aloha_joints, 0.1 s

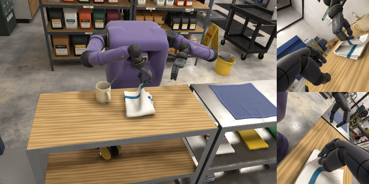R joints 96 21 -66 86 92 -90 -16, 515 -57 1096, 1 -23 -97, 17 96 -22, 0, tips 18 38 103, 26 48 105, 7 48 105. L joints 86 51 -62 129 51 -67 50, 507 131 1118, 37 -20 -91, -80 44 -42, 31, tips 17 -17 106, 26 -63 107, 7 -63 107. Torso joints 317. Camera 1459 -345 1743, -78 22 -59, 22 97 8
[1.499, 0.885, -1.085, 2.251, 0.883, -1.174, 0.875, 0.37, 0.017, -0.017, 0.106, 0.026, -0.063, 0.107, 0.007, -0.063, 0.107, 1.681, 0.364, -1.153, 1.494, 1.598, -1.562, -0.287, 0.00, 0.018, 0.038, 0.103, 0.026, 0.048, 0.105, 0.007, 0.048, 0.105, 0.317]

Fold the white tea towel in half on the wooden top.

[1.483, 0.743, -1.139, 2.252, 0.750, -1.254, 0.975, 0.37, 0.017, -0.017, 0.106, 0.026, -0.063, 0.107, 0.007, -0.064, 0.107, 1.686, 0.449, -1.096, 1.554, 1.681, -1.541, -0.285, 0.00, 0.022, 0.066, 0.086, 0.026, 0.025, 0.091, 0.007, 0.037, 0.100, 0.318]
